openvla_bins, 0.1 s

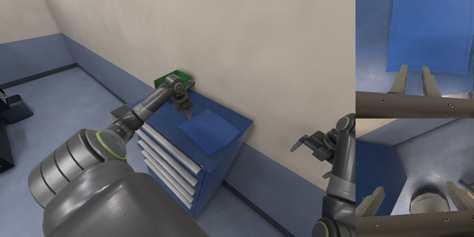R 494 161 543, 6 65 76, 50 64 -58, 110. L 52 -15 749, 32 61 73, 61 46 -65, 25. Camera 1607, 0 -71 -70

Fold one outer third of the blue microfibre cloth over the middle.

128 128 128 128 128 128 255 130 127 133 128 128 128 57
